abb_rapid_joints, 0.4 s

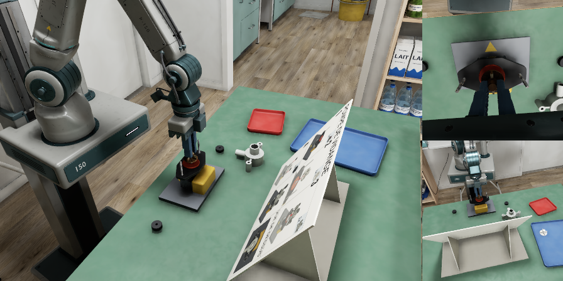R joints -27 21 -13 129 9 31 -1, 425 105 128, 0 0 -100, -16 99 0, 12. Torso joints 540. Camera 891 -442 674, -48 66 -59, 83 56 -4
MoveAbsJ [-27.4,20.9,-12.8,128.8,8.5,30.9,-1.0], vmax, fine, tool0;
g_MoveTo 12.3;
Set_torso [540.0];

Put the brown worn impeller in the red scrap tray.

MoveAbsJ [-27.2,20.5,-12.7,128.8,8.6,31.4,-1.2], vmax, fine, tool0;
g_MoveTo 0.0;
